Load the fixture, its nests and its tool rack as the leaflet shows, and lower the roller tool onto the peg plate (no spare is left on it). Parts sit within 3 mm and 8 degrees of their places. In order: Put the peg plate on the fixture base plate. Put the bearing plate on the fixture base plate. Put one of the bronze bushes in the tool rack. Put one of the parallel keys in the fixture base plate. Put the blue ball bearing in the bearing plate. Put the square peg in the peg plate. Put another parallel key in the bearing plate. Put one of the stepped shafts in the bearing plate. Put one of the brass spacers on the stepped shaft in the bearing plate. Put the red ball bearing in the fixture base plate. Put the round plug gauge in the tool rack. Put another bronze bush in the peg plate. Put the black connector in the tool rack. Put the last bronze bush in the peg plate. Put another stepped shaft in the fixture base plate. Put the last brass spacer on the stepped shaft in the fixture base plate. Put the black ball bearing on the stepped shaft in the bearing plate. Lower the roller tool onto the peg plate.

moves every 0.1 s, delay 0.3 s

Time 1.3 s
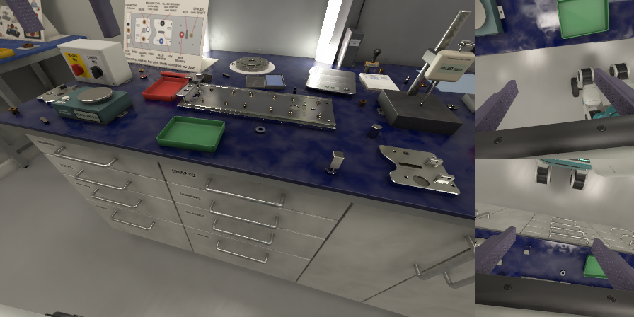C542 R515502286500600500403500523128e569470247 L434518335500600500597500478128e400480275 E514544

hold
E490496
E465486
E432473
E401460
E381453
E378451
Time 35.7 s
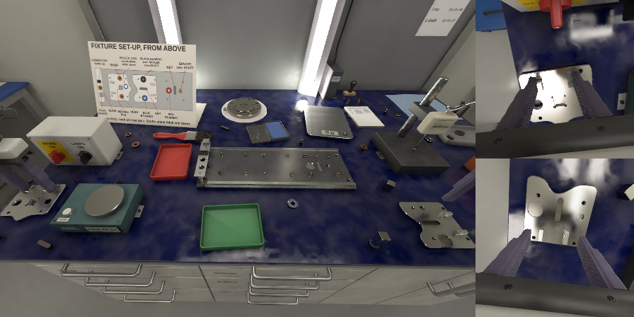C544 R631610310500600500500500600078e635537235 L352619332500600500600500505058e368535261 E500546

hold
R500502500
R500504500
R500506500
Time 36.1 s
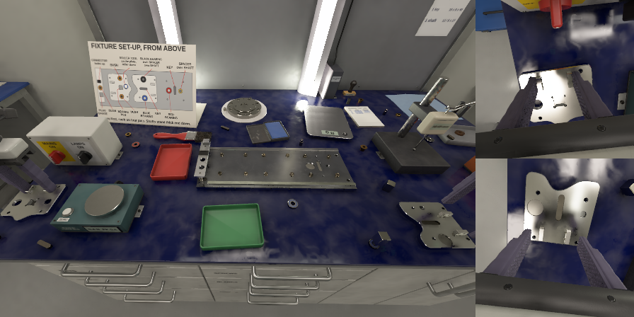C544 R632611310501600499501501600078e635537235 L352619332500600500600500505058e368535261 E500546

R500507500
R500509500
R500511500
R500510500500499501500
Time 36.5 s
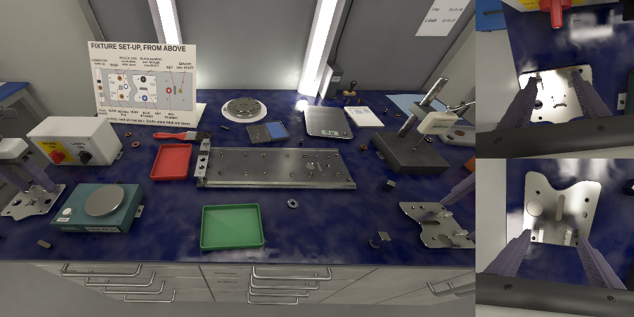C544 R632613310501600499501501600078e635537235 L352619332500600500600500505058e368535261 E500546

R500507500
R500505500
R500504500
hold
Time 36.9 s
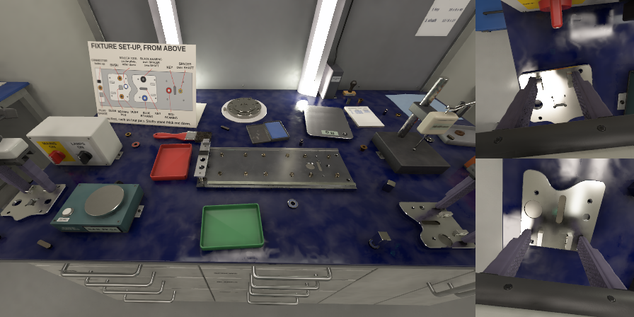C544 R632618310500600499500501600078e635537236 L352619332500600500600500505058e368535261 E500546

hold
R500501500500500500460
R500501500500500500460
R500501500500500500460
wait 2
R500501500500500500460
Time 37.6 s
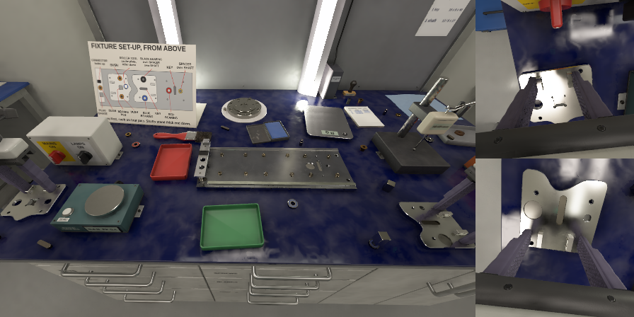C544 R632619310500600499500501600078e635537236 L352619332500600500600500505058e368535261 E500546

R500501500500500500490
R500501500500500500490
R500501500500500500490
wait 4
R500495500
R500488500
R499479502
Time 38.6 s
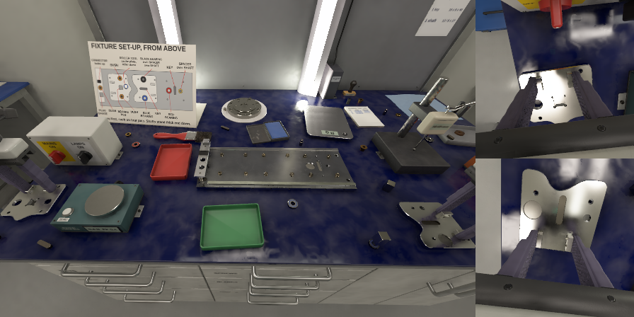C544 R632619310500600500500500600057e635537236 L352619332500600500600500505058e368535261 E500546

R498473501
R496466501
R493463502
R485469507
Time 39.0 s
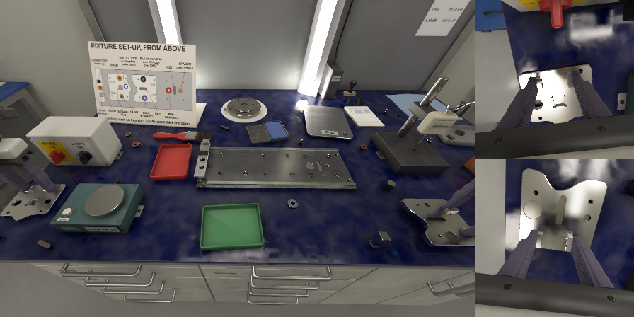C544 R632613310500600500500500600057e635537235 L352619332500600500600500505058e368535261 E500546

R477478513
R469488516
R464495516
R463499517
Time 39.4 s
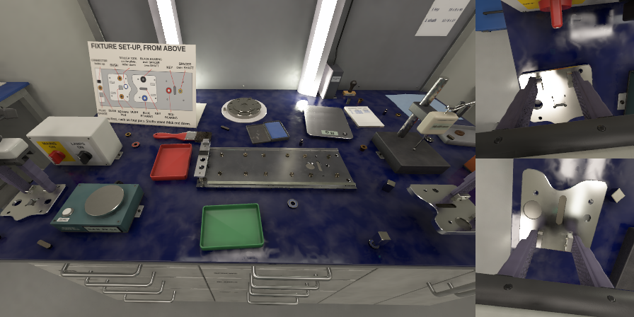C544 R627599312500600500500500600057e635536236 L352619332500600500600500505058e368535261 E500546

R464499518e493487524
R466499518e491486525
R466498518
R467499518
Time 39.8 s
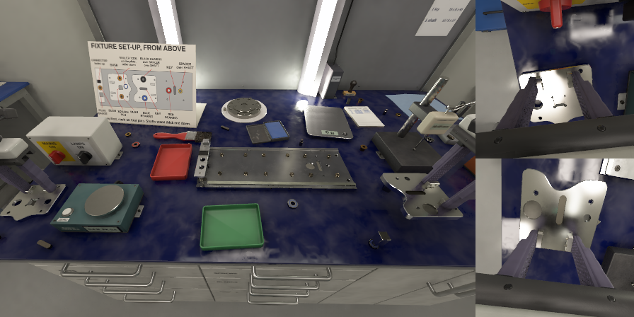C544 R611598319501600499500501600057e633531245 L352619332500600500600500505058e368535261 E500546

R467500519
R466501519
R465501519
R466500519
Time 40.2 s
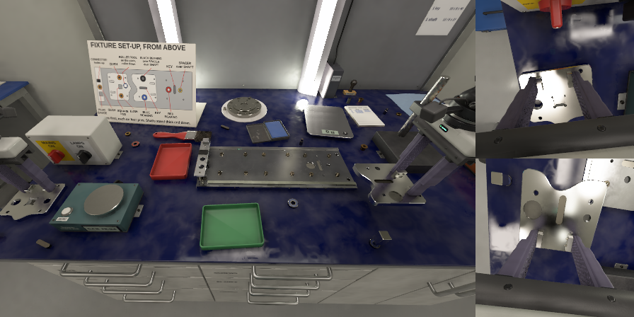C544 R597597327501600499500501600057e628525257 L352618332500600500600500505058e368535260 E500546

R467498518
R468498517
R468498516e480493523
R467499516e479493523
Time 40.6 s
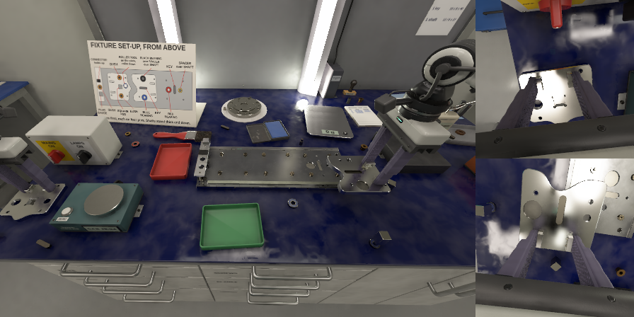C544 R581598335500600499500501600057e620522269 L352618332500600500600500505058e368535260 E500546

R467499517e477496522
R467499518
R467497519
R466496519
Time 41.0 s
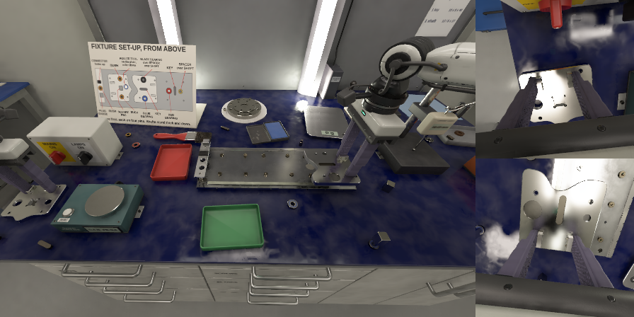C544 R567599342500600499500501600057e611521280 L352619332500600500600500505058e368536261 E500546

R466497518
R465498518
R466500518
R470507518
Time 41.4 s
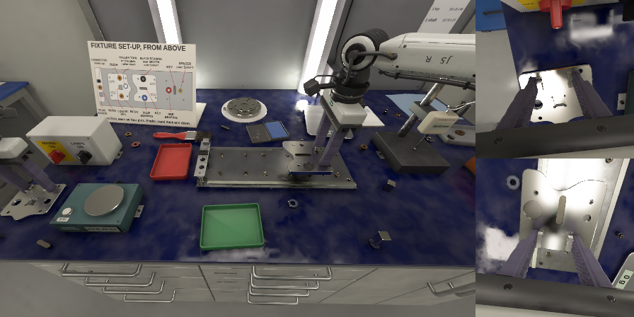C544 R552598350500600499500501600057e599520290 L352619332500600500600500505058e368535260 E500546

R475515516
R485521509
R495523502
R500519500
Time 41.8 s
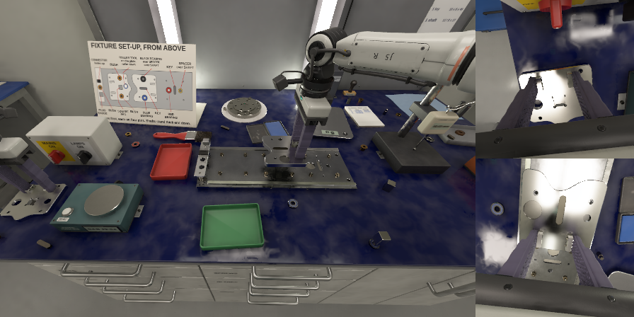C544 R538600358500600499500501600057e584522298 L352619332500600500600500505058e368535260 E500546

R501512501
R500504501
R500500500
hold
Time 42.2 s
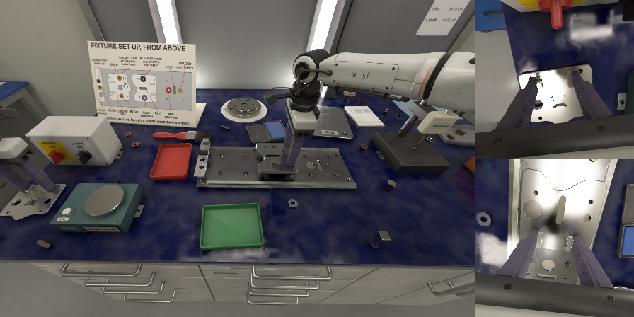C544 R535609359500600499500501600057e580527300 L352619332500600500600500505058e368535260 E500546

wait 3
R499500499500501501500
R498501498
R497503498
R496504498
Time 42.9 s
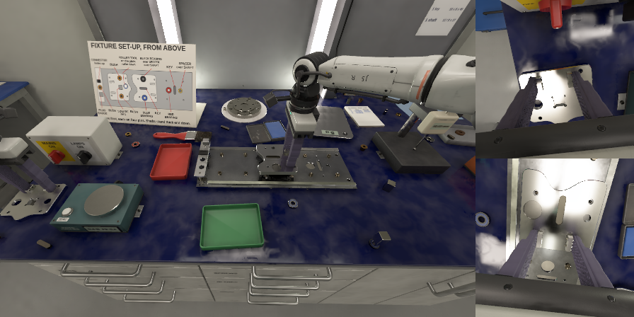C544 R536610359500600500500500600057e580528300 L352619332500600500600500505058e368535260 E500546

R497503498
R498501498
hold
R499501499
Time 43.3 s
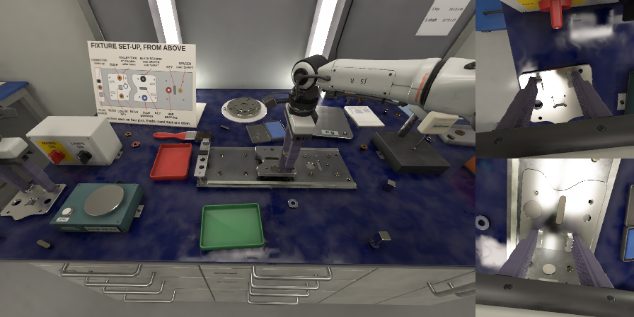C544 R535612359500600500501500600057e580529300 L352619332500600500600500505058e368535260 E500546

hold
hold
R500501500
hold
R501503501
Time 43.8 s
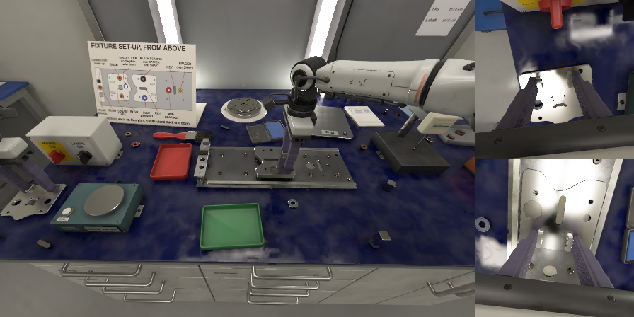C544 R534612358500600500501500600057e580529300 L352619332500600500600500505058e368535261 E500546

R501504501
R501506501
R501508501
R501509501
hold
R501510501
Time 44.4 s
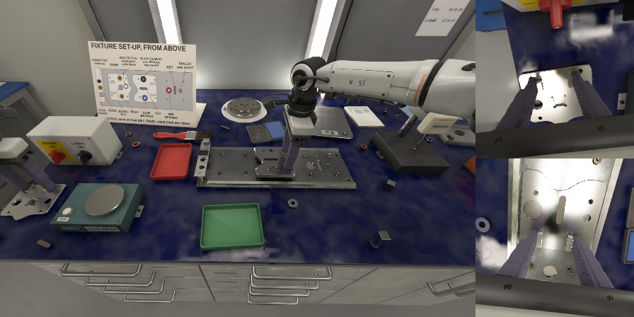C544 R534612358499600499501501600057e580529301 L352619332500600500600500505058e368535261 E500546

R501511501
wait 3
R501510501
R501508501
R501507501
R501505501
R501503501e500498500
R501502501e500497500
R502501501
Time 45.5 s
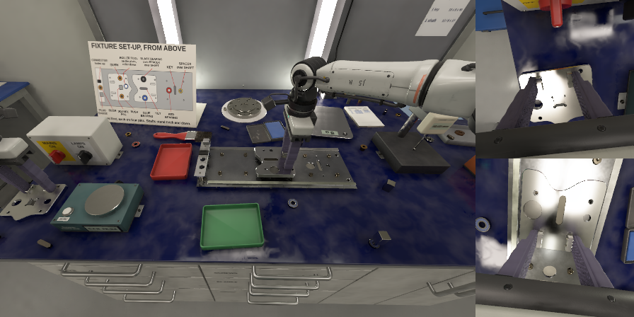C544 R534612359499600499501501600057e580529301 L352619332500600500600500505058e368535261 E500546

R502500501
R501499501
hold
hold
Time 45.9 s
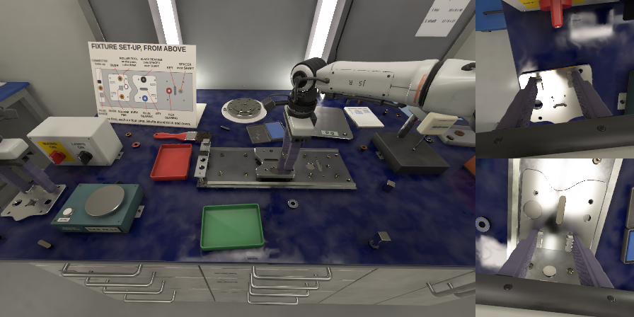C544 R535613358499600499501501600057e580529301 L352619332500600500600500505058e368535261 E500546

hold
hold
hold
R500499500
R500500500
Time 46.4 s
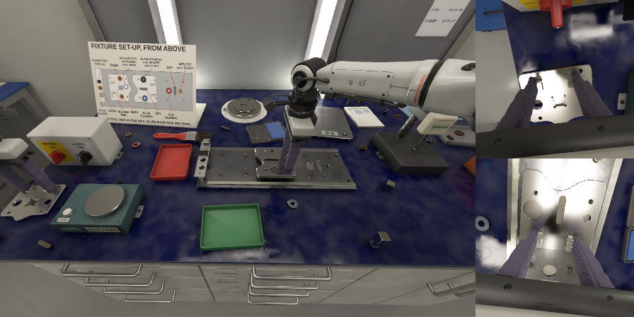C544 R535613358500600499501501600057e580529300 L352619332500600500600500505058e368535260 E500546

R500501500
R500502500
R499503500
R499503499
R499502499
R498503499
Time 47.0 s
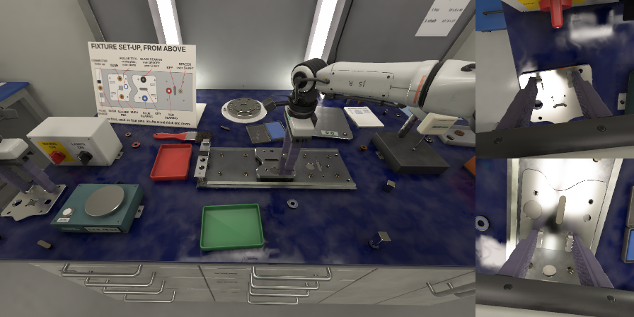C544 R535613358500600499501501600057e580529300 L352619332500600500600500505058e368535261 E500546

R498504499
hold
R498505500
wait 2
R498505500500500500519
hold
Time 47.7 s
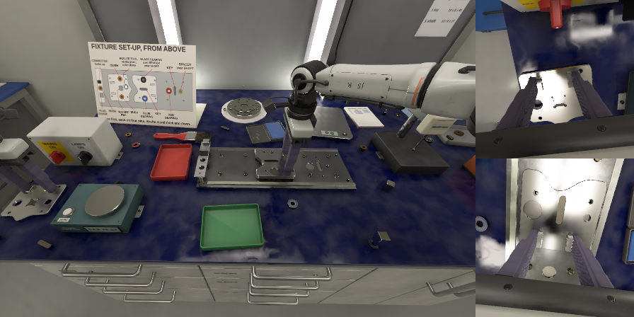C544 R535614359500600500501500600057e580530301 L352619332500600500600500505058e368535261 E500546

hold
hold
hold
hold
hold
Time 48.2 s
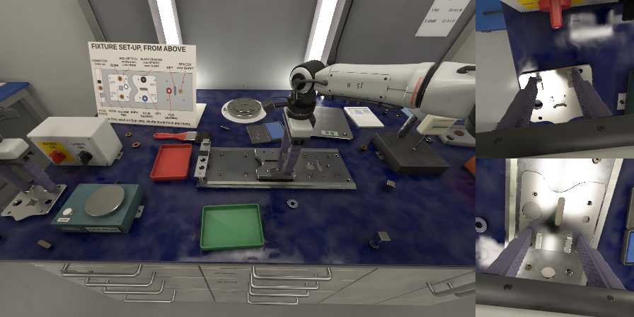C544 R534614359500600500500500600076e579530301 L352619332500600500600500505058e368535261 E500546

R501500499
R501494499
R500485500
R500478499
R502475494500498500500
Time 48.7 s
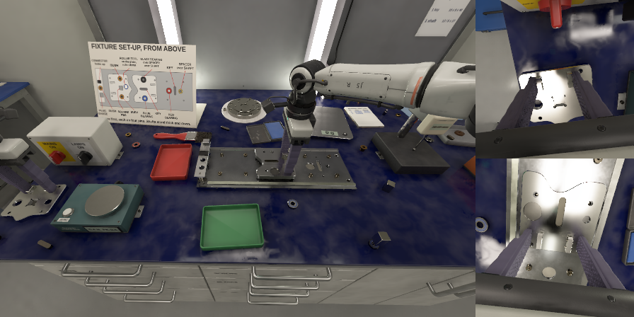C544 R534614358500600499500501600076e579530301 L352619332500600500600500505058e368535261 E500546

R503476486499496500500
R505483477499494500500
R507492471500492500500
R507497468500491500500
